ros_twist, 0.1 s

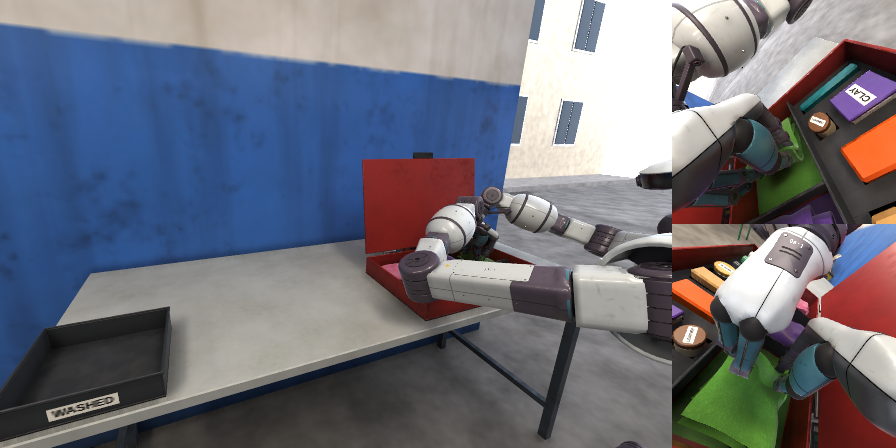R 833 -87 884, 5 2 -100, 0 100 2, 3, tips 23 39 155, 31 64 155, 5 62 155. L 750 -87 884, 18 -2 -98, 1 100 -2, 4, tips 20 -42 154, 31 -65 155, 6 -68 156. Base. Camera -117 974 1361, 87 -40 -28, -41 -91 2

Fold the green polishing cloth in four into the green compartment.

right_twist: {linear: {x: -0.008, y: 0.051, z: -0.014}, angular: {x: 0.00, y: 0.00, z: 0.00}}
right_gripper: {position: 0.000}
right_thumb: {thumb_x: 0.000, thumb_y: 0.000, thumb_z: 0.000}
right_index: {index_x: 0.000, index_y: 0.000, index_z: 0.000}
right_middle: {middle_x: 0.000, middle_y: 0.000, middle_z: 0.000}
left_twist: {linear: {x: 0.005, y: 0.052, z: -0.005}, angular: {x: 0.00, y: 0.00, z: 0.00}}
left_gripper: {position: 0.000}
left_thumb: {thumb_x: 0.000, thumb_y: 0.000, thumb_z: 0.000}
left_index: {index_x: 0.000, index_y: 0.000, index_z: 0.000}
left_middle: {middle_x: 0.000, middle_y: 0.000, middle_z: 0.000}
cmd_vel: {linear: {x: 0.000, y: 0.000}, angular: {z: 0.00}}
